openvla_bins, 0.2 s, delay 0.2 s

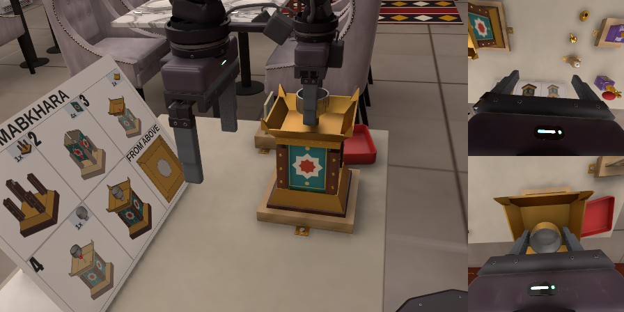R 134 -82 761, 6 86 51, 27 -51 82, 66. L -26 -13 547, 8 85 53, -32 52 -79, 110. Camera 1296, -8 -85 -53

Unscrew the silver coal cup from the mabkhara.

128 128 128 128 128 128 120 128 128 128 128 128 128 255
